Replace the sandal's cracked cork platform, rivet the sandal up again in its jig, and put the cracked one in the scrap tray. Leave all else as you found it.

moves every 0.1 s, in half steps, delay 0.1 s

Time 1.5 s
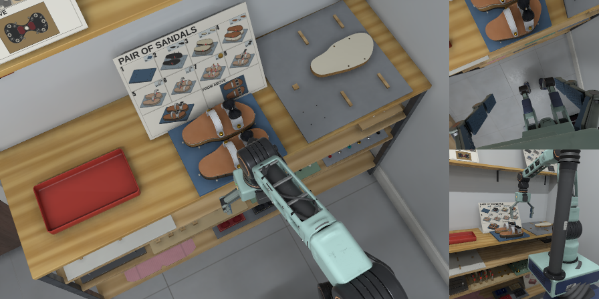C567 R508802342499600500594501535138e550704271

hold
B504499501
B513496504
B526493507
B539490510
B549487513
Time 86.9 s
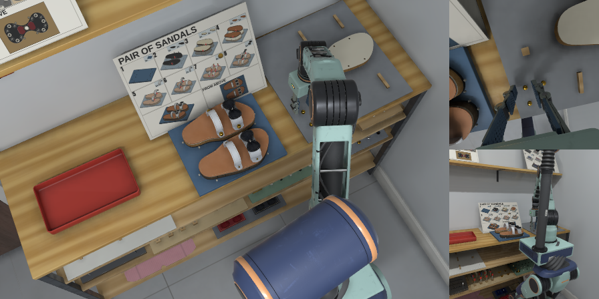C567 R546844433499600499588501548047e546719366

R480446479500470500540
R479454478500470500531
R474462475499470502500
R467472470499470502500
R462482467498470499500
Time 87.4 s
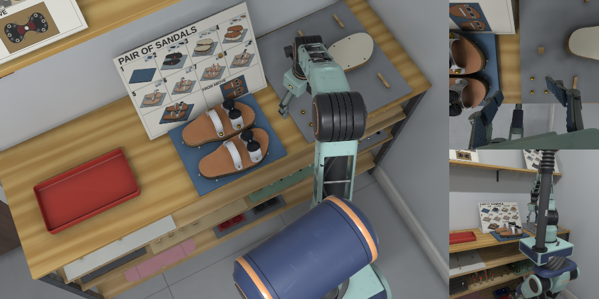C567 R541831427499600500572501569106e546712355

R459484465498468499500
R458484466500468500500
R460484466500468500500
R460482466499470502500
R462484467499470502500
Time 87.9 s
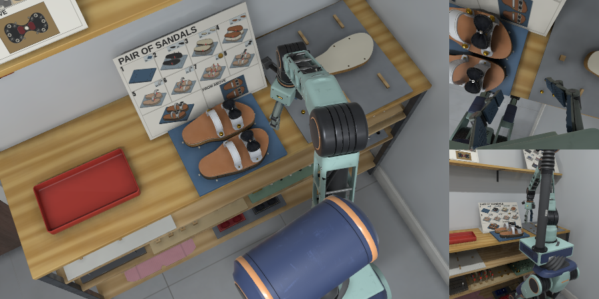C567 R530826418500600500549500587106e545708346

R462484467500470500500
R458484469498470499500
R457488471497470501500
R455496470499470502500
R450502466500468500500
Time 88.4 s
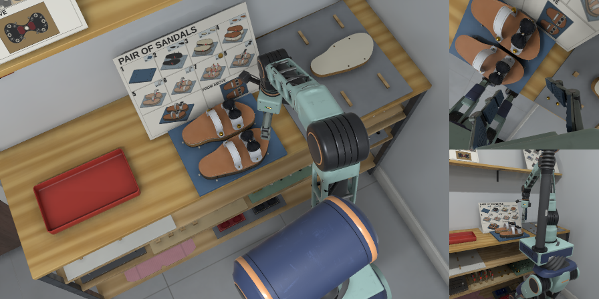C567 R519822410500600499522501598106e544706339

R449502468500468500500
R453502470500470500500
R454502468499470502500
R452504467499470502500
R450504466500470500500
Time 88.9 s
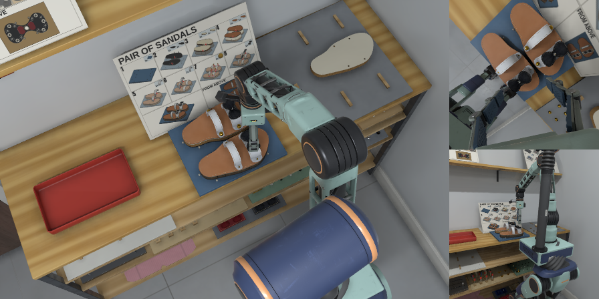C567 R506822401500600499492501600106e541705336

R452504465500470500500
R452506465499470502500
R452512467499472502500
R458530476500478500500
R465546484500484500500
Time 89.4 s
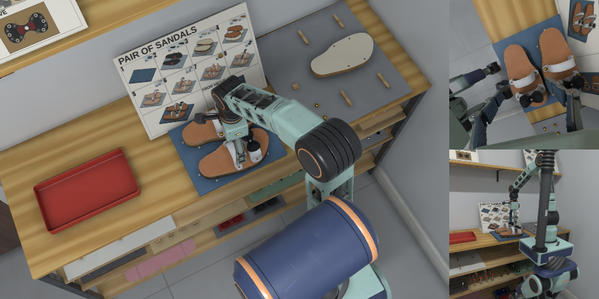C567 R492824392500600499464501593106e539705336

R476554486499488502500
R485554490499492502500
R493546495
R498534499
R500516500
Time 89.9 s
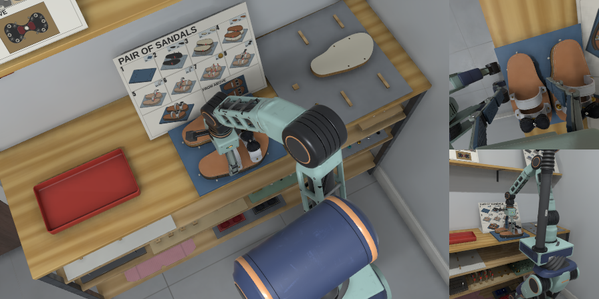C567 R486838389500600498455502589106e534709344

R500506500
hold
hold
hold
R500502500
R499508502
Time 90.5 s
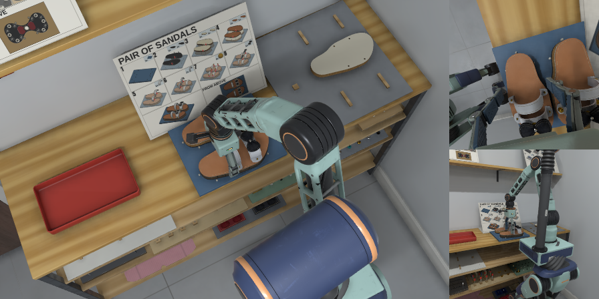C567 R486840388500600499455501589106e533710346

R497512501501500498500
R497512501
R499512502
R502512501
R500512500
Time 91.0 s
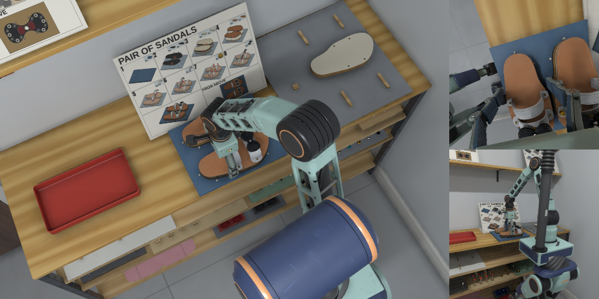C567 R486843389501600499455501589106e532711348

R500510500
R500510500
R499512497
R498512499
R500508500
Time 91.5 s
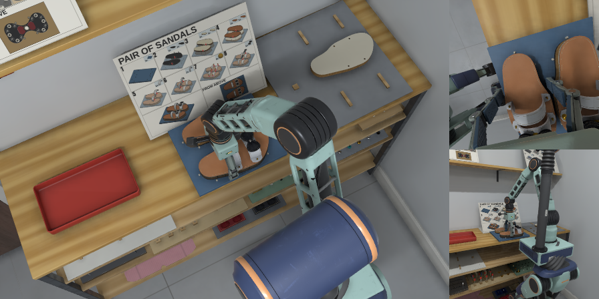C567 R486846388501600499455501589106e530712350

hold
hold
hold
R500500500502500501484
hold
R500500500500500500500
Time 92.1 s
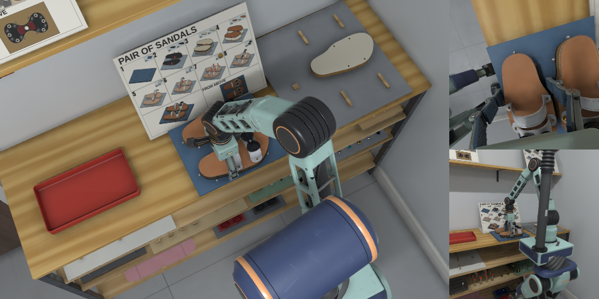C567 R486847389500600499455501589104e530712350

hold
hold
R499500502500500500493
R499500502500500500504
hold
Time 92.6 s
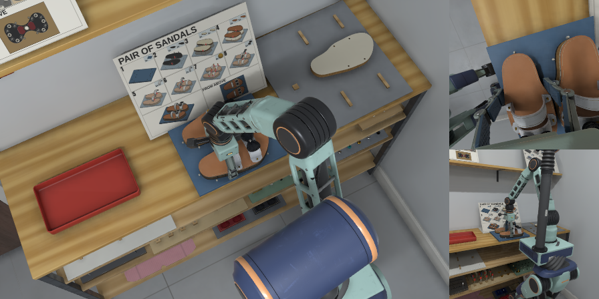C567 R486847389500600500455500589096e530712350

R500500500
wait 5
R500498500
R502496501
R502492501
R500492500
R500492500
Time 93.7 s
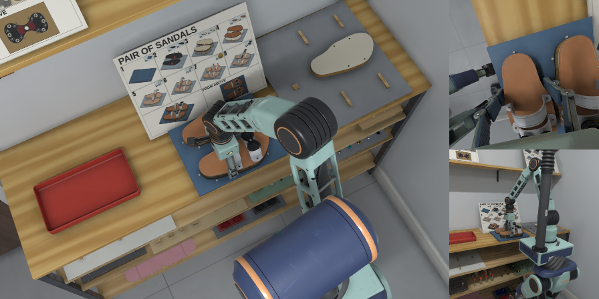C567 R486846389500600500455500589096e531712349

hold
R502496501
R500498500
hold
hold
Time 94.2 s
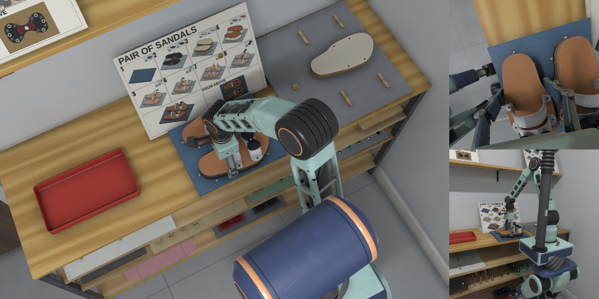C567 R486845389500600500455500589096e531711349

R500496500
R500492500
R499488502
R501486503
R502486501
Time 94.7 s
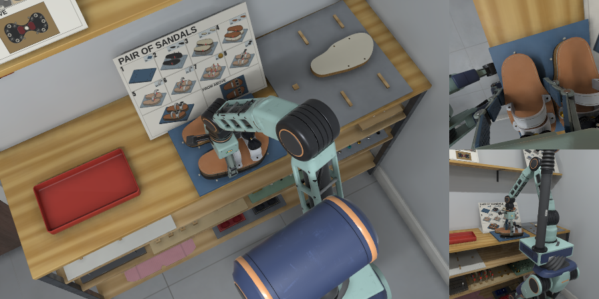C567 R486843389500600499455501589095e531711348

R502484501
R502484501
R500484500
R498486499
R498486499
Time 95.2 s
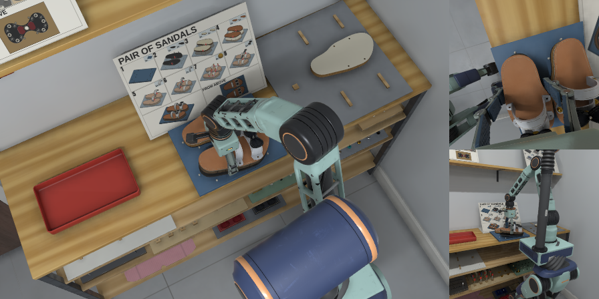C567 R486840389500600500455500589095e533710346

R498486499
R500488500
hold
hold
hold
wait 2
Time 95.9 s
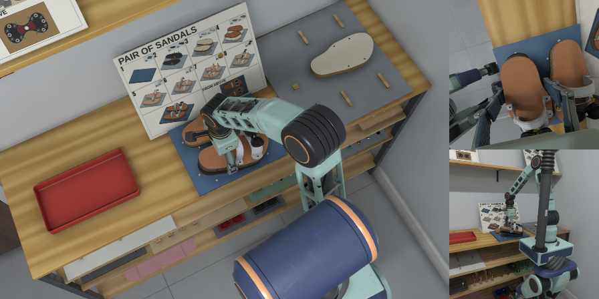C567 R486837389500600500455500589095e534709344

R511494502
R524490507498500499500
R540490513
R554494520
R573500531
R582508536
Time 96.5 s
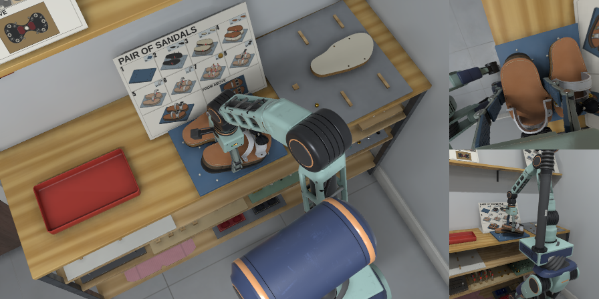C567 R490834390498600499453500588095e537707341

R583512542
R577510543
R573510542
R576512545
R578512541
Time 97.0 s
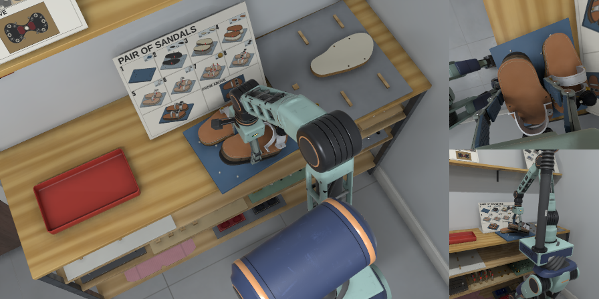C567 R504834396499600498454501589097e541707341

R583512545
R582512546
R584512550505502493490
R588516553503504492500
R586520554
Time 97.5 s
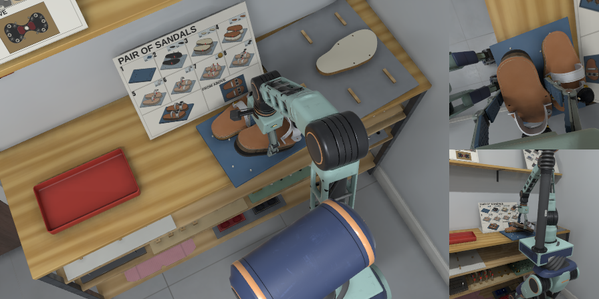C567 R516833402498600498453501588100e545707342

R588524555
R593528549
R501502503499500502500
R480502491
hold
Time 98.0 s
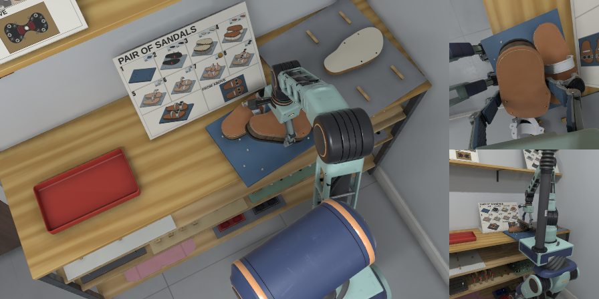C567 R525832408496600498453500588107e547707343

hold
hold
hold
hold
hold
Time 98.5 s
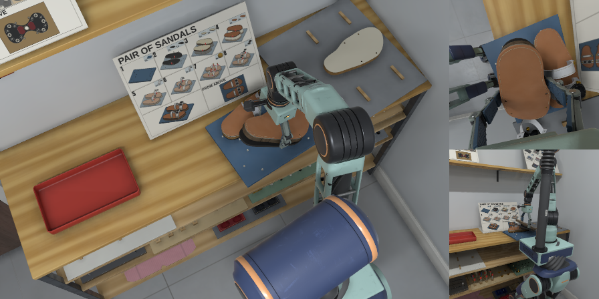C567 R523832408497600498453500588107e547707344

hold
hold
hold
hold
R501500498501498498500
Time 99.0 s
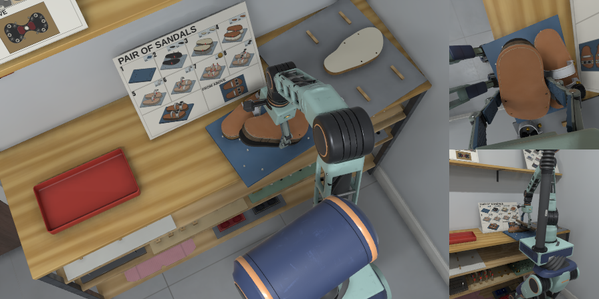C567 R523832408497600498453500588107e547707344

R501500496501496498500
R503500492502494497500
R505502493503494495500
R503504492505494496500
R502504489505492493500
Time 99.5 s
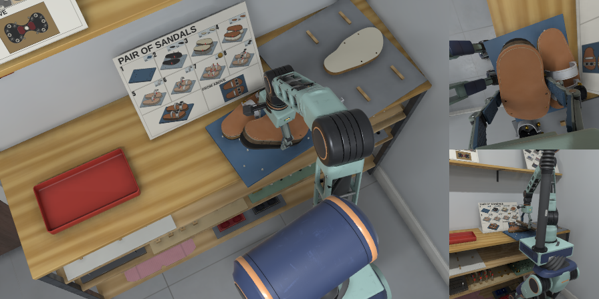C567 R523833406499600500449500586107e546707342

R502506489505492493500
R501506491506494495500
R503506492506494495500
R501506491505494493500
R500508493505494493500
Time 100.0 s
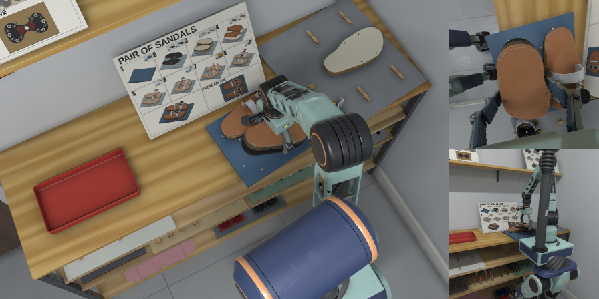C567 R524835404505600505443498582107e545706339

R501508496505494493500
R502506494505496493500
R502508494506496495500
R500508493507496493500
R500508493506496492500
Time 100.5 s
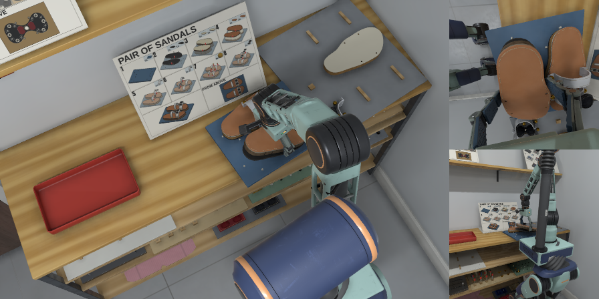C567 R524837402510599511439498579107e544706338

R501506496505496493500
R502508494506496495500
R501510496506498492500
R498508499506498492500
R498510499506500492500
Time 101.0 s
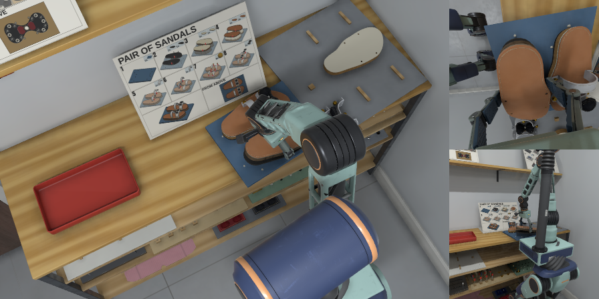C567 R524840401517597516437498577107e541706338

R498510496506500492500
R497510498507500490500
R498510499507500490500
R498510499507500490500
R497506501506500492500
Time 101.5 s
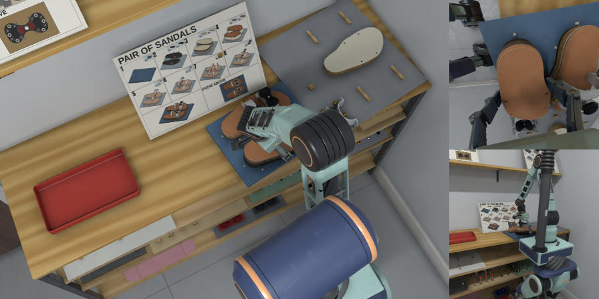C567 R524843400525594522437499577107e537707341

R497502501503500495500
hold
hold
hold
R500500500501500498500
R501502498502500497500
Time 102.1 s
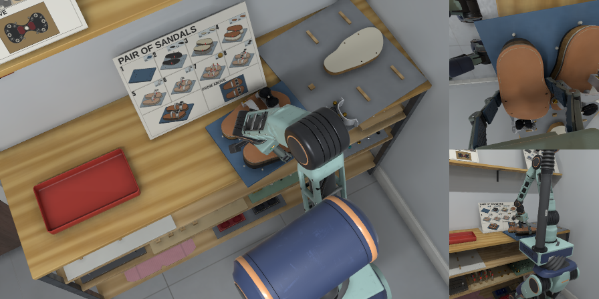C567 R524844401528593523437500577107e535708342

R499504497504500498500
R499504497504500498500
R499504497502500497500
R501504498503500495500
R501504498503500495500
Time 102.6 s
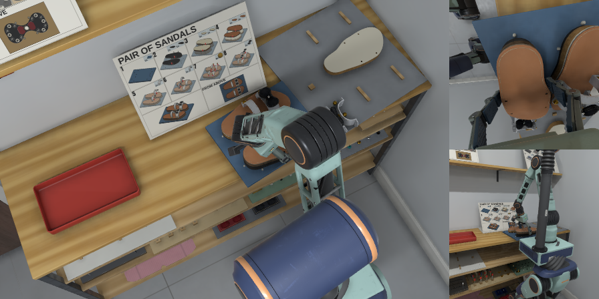C567 R524845400531592526437499577107e533709343

R500504500503500495500
R500504500502500497500
hold
hold
hold
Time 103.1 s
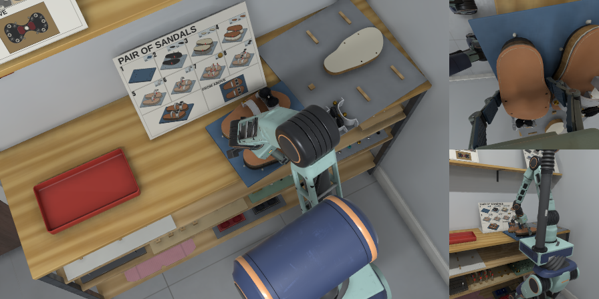C567 R524846400534590528437500577107e531709344

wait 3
R500496500
R499494502
R497490501
R498488499
R501488498
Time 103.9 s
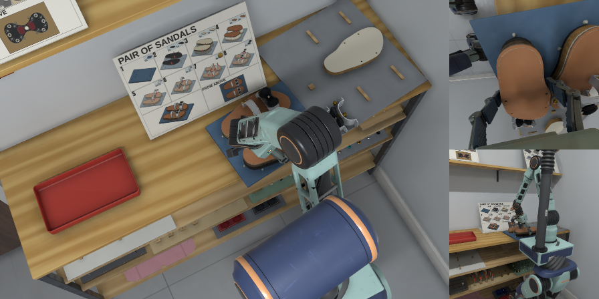C567 R523845400533590528437500577107e532709343

R500490500
R500490500
R501488498
R501486498
R500488500
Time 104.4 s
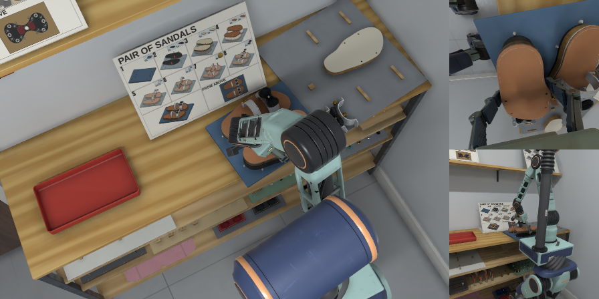C567 R524841400533590528436500577107e533708341

R499488502
R502488501
R502492501
hold
hold
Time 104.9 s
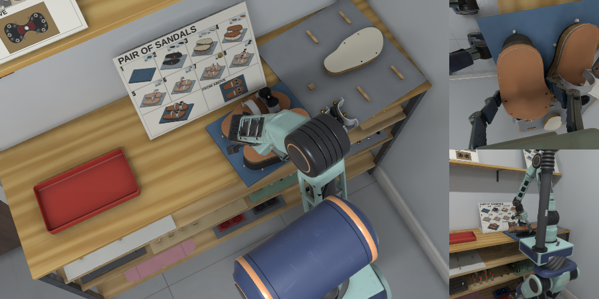C567 R524839400533590528437500577107e535707339

hold
hold
R509492501
R518484505
R530478509498498499500
R541476514499498497500
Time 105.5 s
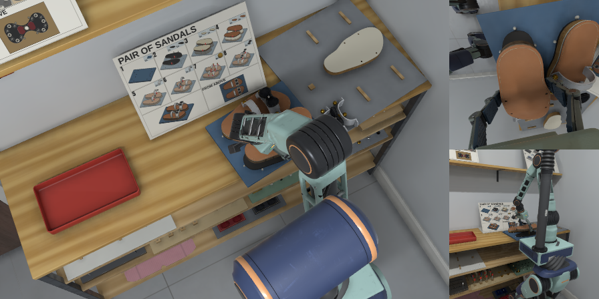C567 R526837401533590528436500577107e536706337

R547484520
R546494524
R546498529
R546494529
R547494527
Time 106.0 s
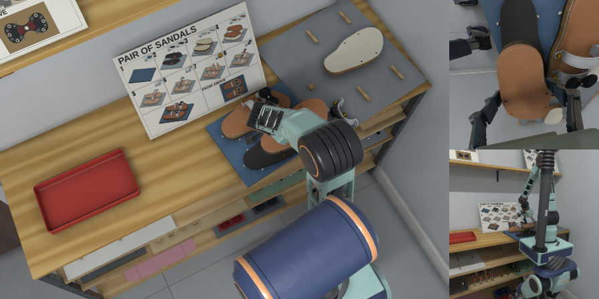C567 R538834406534590528436501577107e540705335

R546496529
R547498530
R549498528
R552498530
R552496533
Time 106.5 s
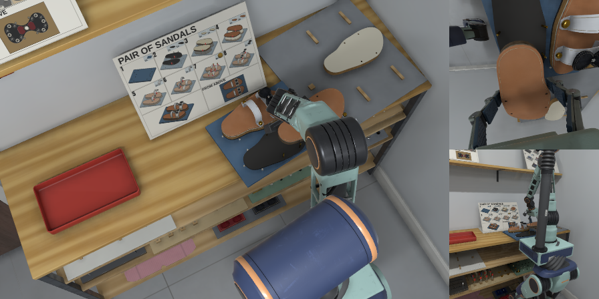C567 R551833414534590528436501577107e543706338

R550496534
R546496529
R546496529
R546494529
R546496529
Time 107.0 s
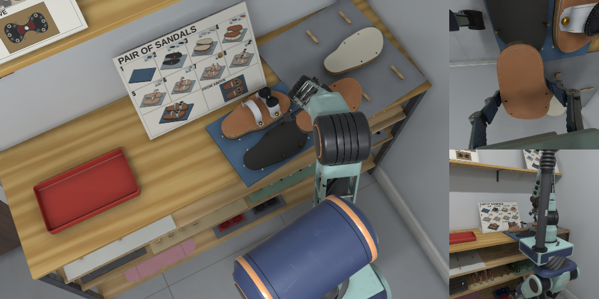C567 R564833423534590528436501577107e546707342

R546498529
R545500533
R546502536
R544506535
R543506532
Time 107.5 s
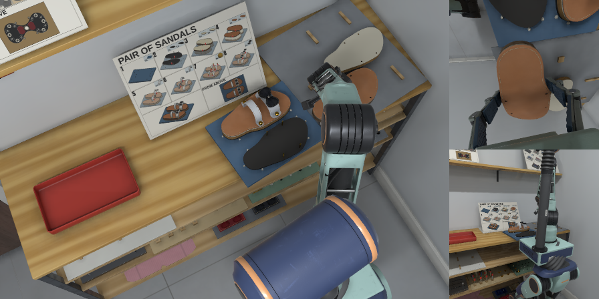C567 R577833431534590528436501577107e550709348

R543506532
R545506533
R543504532
R543502532
R545502530
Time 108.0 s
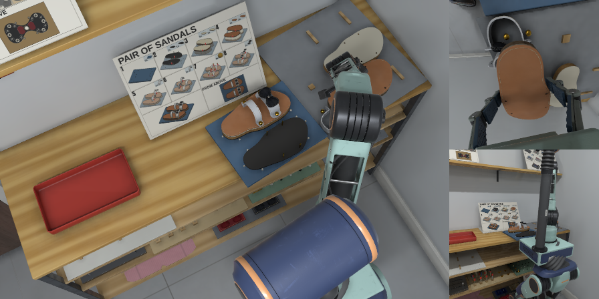C567 R589835440534590528436501577107e555713356

R546502532
R545500530
R543502532
R542508531
R540518527
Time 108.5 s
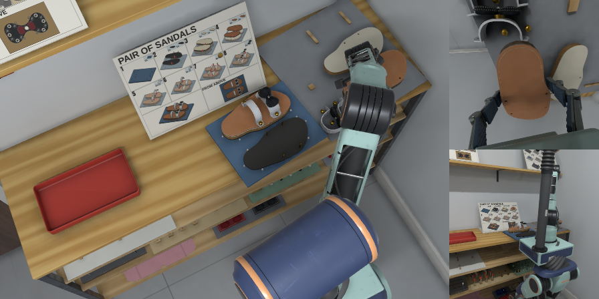C567 R602836449534590528436501577107e562718363

R529532517
R519542508
R511540502
R504530501
R500516500
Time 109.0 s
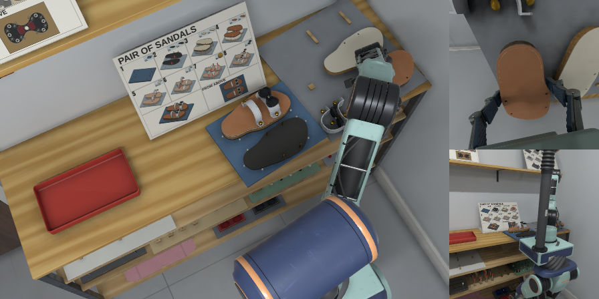C567 R609844453534590528436501577107e566724370

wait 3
R500500500
hold
hold
R500504500
R500508500
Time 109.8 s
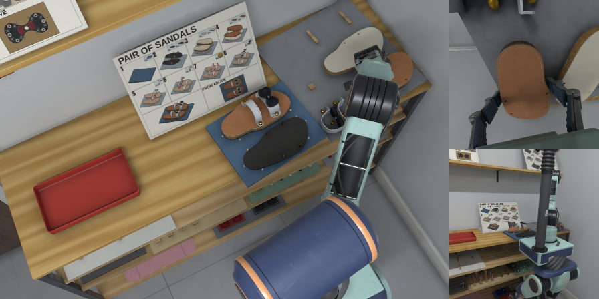C567 R609847453534590528436501577107e566725371

R500510500
R500510500
R500512500
R502510501
R500508500
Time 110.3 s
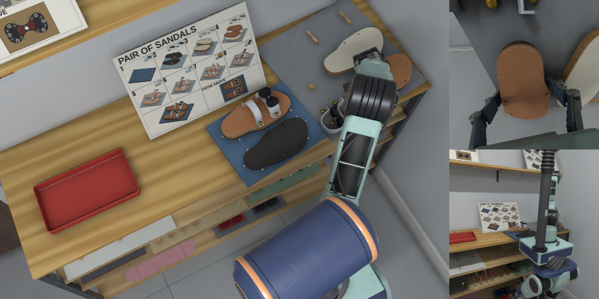C567 R609850453534590528436501577107e566726373

R500504500
R500504500
R500504500
R498506499
R500500500
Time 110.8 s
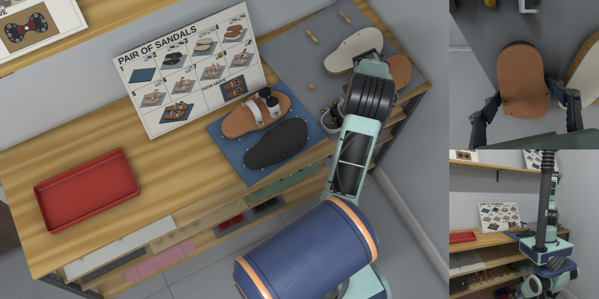C567 R609851453534590528436501577107e566727374

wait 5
R500500500500500500514
R499500502500500500512
hold
hold
hold
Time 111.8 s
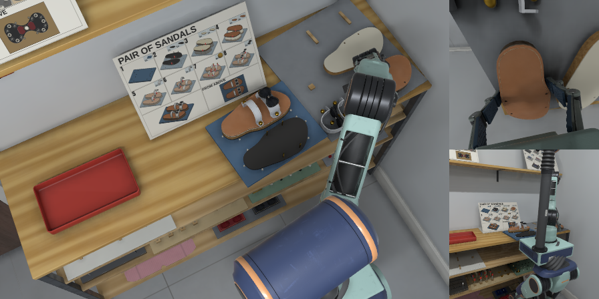C567 R609851453534590528436501577107e566727374

hold
hold
hold
hold
hold
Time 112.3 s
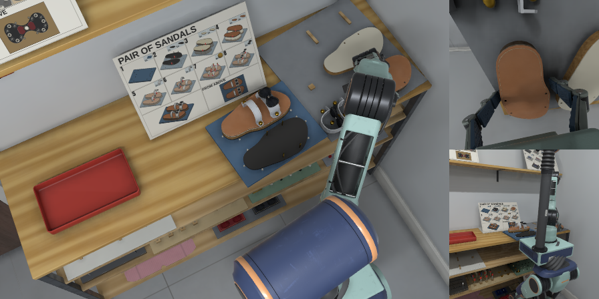C567 R609851454534590528436501577119e566727374

R497486498
R495468497
R496450499
R494444498499500502483
R476450486495502507500
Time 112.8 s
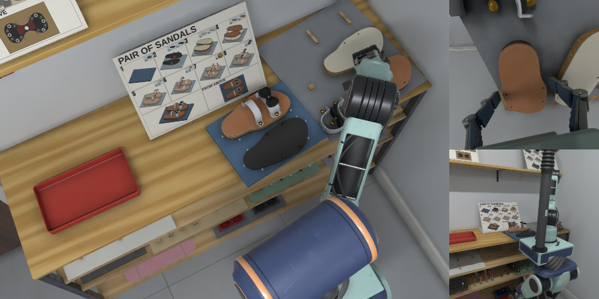C567 R608845453534590528436501577119e566724370

R457460471491504513500
R449468465487504515500
R452472465487504515500
R449472465487506515500
R448470462487506515500
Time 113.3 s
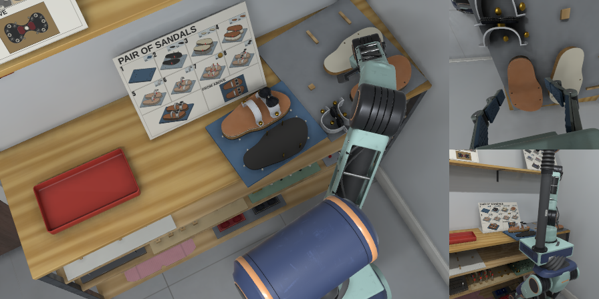C567 R598834446525595520438500578102e566718361

R447472464489504517500
R447474464490504515500
R447484464490504510500
R445496463493502507500
R444498462495502507500
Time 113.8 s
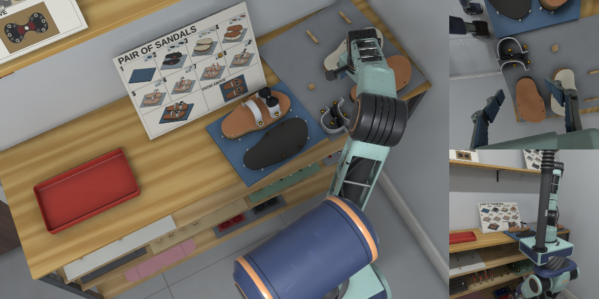C567 R583827436514598510442500581102e564713354

R444496462495502507500
R444496464494502505500
R444498464494502505500
R444496464495500507500
R445494463497502505500
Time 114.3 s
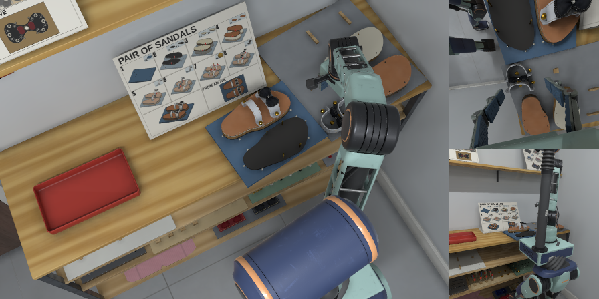C567 R568826426509599506443500582102e559709347

R443496463494502505500
R440496464494502505500
R440496464495502507500
R439496461495502507500
R438494463495500507500
